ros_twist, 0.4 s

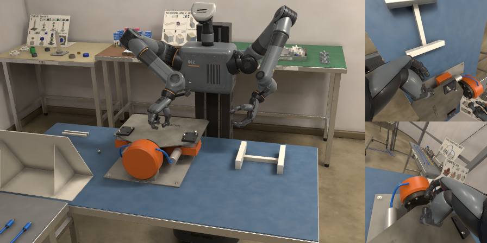R 638 -76 189, 18 3 -98, 79 -60 13, 14, tips 17 26 107, 26 67 109, 6 44 75, -13 40 66. L 416 210 172, 49 -86 -14, -15 -24 96, 34, tips 17 -22 124, 26 -72 125, 6 -72 124, -15 -72 121. Base. Camera 2228 515 990, -87 -27 -41, -28 96 -3

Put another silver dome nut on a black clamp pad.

right_twist: {linear: {x: 0.130, y: -0.191, z: -0.002}, angular: {x: -0.04, y: -0.11, z: -0.06}}
right_gripper: {position: 0.014}
right_thumb: {thumb_x: 0.000, thumb_y: 0.000, thumb_z: 0.000}
right_index: {index_x: 0.000, index_y: 0.000, index_z: 0.000}
right_middle: {middle_x: 0.000, middle_y: 0.000, middle_z: 0.000}
right_ring: {ring_x: 0.000, ring_y: 0.000, ring_z: 0.000}
left_twist: {linear: {x: 0.000, y: 0.000, z: 0.000}, angular: {x: 0.00, y: 0.00, z: 0.00}}
left_gripper: {position: 0.034}
left_thumb: {thumb_x: 0.000, thumb_y: 0.000, thumb_z: 0.000}
left_index: {index_x: 0.000, index_y: 0.000, index_z: 0.000}
left_middle: {middle_x: 0.000, middle_y: 0.000, middle_z: 0.000}
left_ring: {ring_x: 0.000, ring_y: 0.000, ring_z: 0.000}
cmd_vel: {linear: {x: 0.000, y: 0.000}, angular: {z: 0.000}}
